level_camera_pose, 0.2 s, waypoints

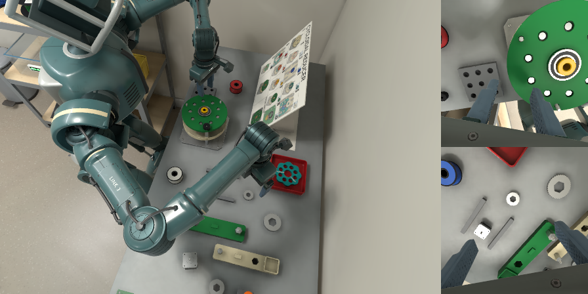R 106 702 313, 0 100 0, 61 0 -80, 106. L -31 731 676, 0 100 0, -59 0 -81, 44. Base. Camera 883, 3 86 51, 100 -3 0
R527675328500600500561500420106 L492683419500600500441500419044 B500500500

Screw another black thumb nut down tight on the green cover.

R527676328 L492683428500600500455501411044
